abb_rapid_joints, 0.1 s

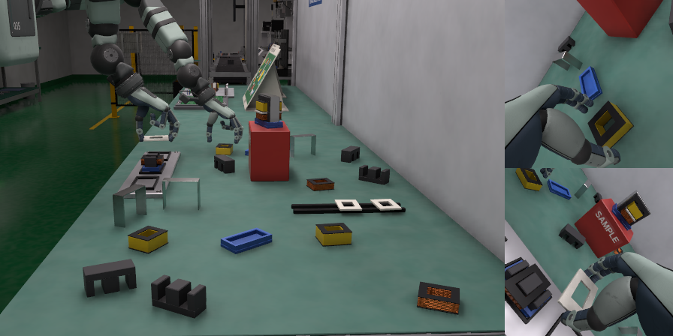R joints 118 -8 42 122 48 33 26, 415 -22 104, 0 0 -100, 99 12 0, 52, tips 13 7 105, 19 72 105, 5 72 105, -8 35 49. L joints 103 36 30 91 11 17 -47, 568 250 41, 0 0 -100, -99 16 0, 64, tips 13 0 104, 20 -77 105, 6 -77 105, -9 -34 56. Torso joints 839. Base. Camera 576 -1198 342, 5 96 -26, 100 -5 1
T_ROB_R: MoveAbsJ [117.7,-7.9,42.0,122.4,48.3,33.4,26.0], vmax, fine, tool0;
T_ROB_R: g_MoveTo 52.3;
T_ROB_R: Set_thumb [12.7,7.2,104.7];
T_ROB_R: Set_index [19.5,71.9,105.5];
T_ROB_R: Set_middle [5.4,72.2,105.3];
T_ROB_R: Set_ring [-8.3,35.0,48.7];
T_ROB_L: MoveAbsJ [102.7,35.6,30.1,91.1,11.0,16.9,-46.8], vmax, fine, tool0;
T_ROB_L: g_MoveTo 64.5;
T_ROB_L: Set_thumb [13.0,-0.3,104.3];
T_ROB_L: Set_index [20.1,-77.4,105.3];
T_ROB_L: Set_middle [5.8,-77.4,105.3];
T_ROB_L: Set_ring [-8.7,-33.7,55.5];
Set_torso [838.8];
Set_base [0.0,0.0,0.0];

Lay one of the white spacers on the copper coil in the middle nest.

T_ROB_R: MoveAbsJ [111.8,-15.0,49.2,115.3,61.1,28.8,37.2], vmax, fine, tool0;
T_ROB_R: g_MoveTo 37.2;
T_ROB_R: Set_thumb [13.0,14.2,104.4];
T_ROB_R: Set_index [19.2,68.6,105.5];
T_ROB_R: Set_middle [5.4,68.7,105.0];
T_ROB_R: Set_ring [-8.3,35.0,48.6];
T_ROB_L: MoveAbsJ [102.7,35.4,30.2,91.0,11.1,16.9,-46.7], vmax, fine, tool0;
T_ROB_L: g_MoveTo 64.9;
T_ROB_L: Set_thumb [13.1,-0.4,104.4];
T_ROB_L: Set_index [20.1,-78.5,105.3];
T_ROB_L: Set_middle [5.8,-77.6,105.3];
T_ROB_L: Set_ring [-8.7,-33.7,55.6];
